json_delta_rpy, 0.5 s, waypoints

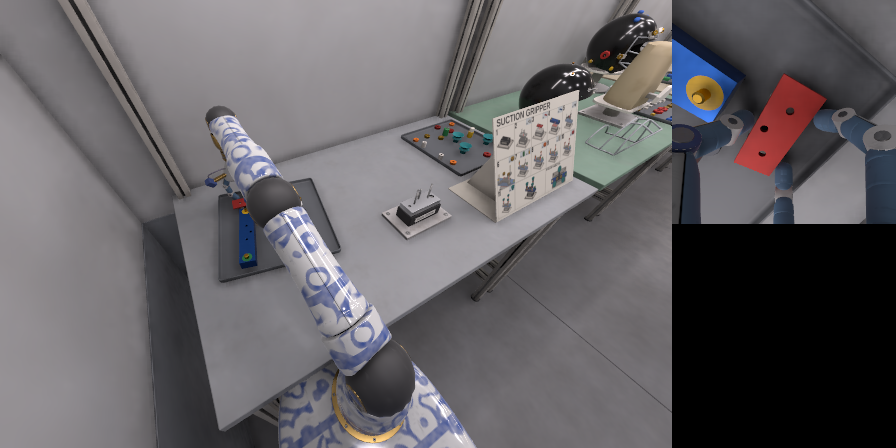R 685 50 23, 1 0 -100, 99 -14 1, 61, tips 0 -38 147, 33 19 147, -34 19 147. Base. Head -30 47. Camera 9 111 556, 59 -34 -73, -50 -87 0

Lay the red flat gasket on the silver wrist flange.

{"arm": {"position": {"x": 0.0, "y": -0.4, "z": 0.4}, "rotation": {"roll": 0.1, "pitch": -0.2, "yaw": 0.0}, "grip": 0.24, "thumb": {"thumb_x": 0.0, "thumb_y": 10.9, "thumb_z": -2.5}, "index": {"index_x": -13.4, "index_y": -8.3, "index_z": -4.0}, "middle": {"middle_x": 13.2, "middle_y": -8.3, "middle_z": -4.0}}, "base": {"forward": 0.1, "left": 0.0, "turn_left": 0.0}}
